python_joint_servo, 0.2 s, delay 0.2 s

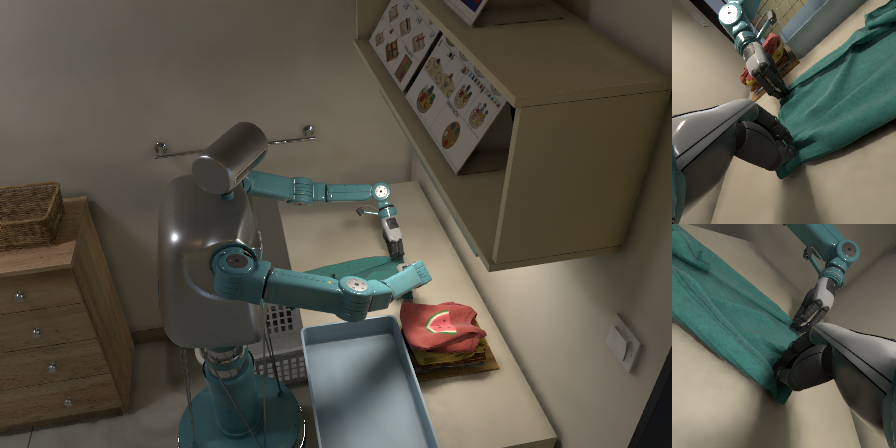R joints 86 20 -99 57 130 -45 -67, 589 -40 21, 2 14 -99, 14 98 14, 0, tips 15 46 122, 21 53 124, 4 52 124. L joints 63 19 -41 53 84 -73 -68, 606 126 23, 3 -14 -99, -17 98 -14, 0, tips 16 -42 122, 21 -56 125, 4 -57 124. Torso joints 264. Base. Camera 116 -1426 1378, 15 79 -60, 98 -21 -3
right.servo_j([1.495, 0.344, -1.724, 0.997, 2.263, -0.779, -1.176])
right.gripper.move(0.000)
right.move_thumb(0.015, 0.046, 0.122)
right.move_index(0.021, 0.053, 0.124)
right.move_middle(0.004, 0.052, 0.124)
left.servo_j([1.105, 0.338, -0.720, 0.930, 1.464, -1.276, -1.183])
left.gripper.move(0.000)
left.move_thumb(0.016, -0.042, 0.122)
left.move_index(0.021, -0.056, 0.125)
left.move_middle(0.004, -0.057, 0.124)
torso.move(0.264)
base.move(0.000, 0.000, 0.000)

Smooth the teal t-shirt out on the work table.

right.servo_j([1.506, 0.340, -1.725, 1.003, 2.259, -0.780, -1.160])
right.move_thumb(0.017, 0.055, 0.119)
right.move_index(0.021, 0.045, 0.121)
right.move_middle(0.004, 0.050, 0.123)
left.servo_j([1.110, 0.338, -0.721, 0.939, 1.461, -1.280, -1.170])
left.move_thumb(0.016, -0.052, 0.119)
left.move_index(0.020, -0.048, 0.122)
left.move_middle(0.004, -0.054, 0.123)
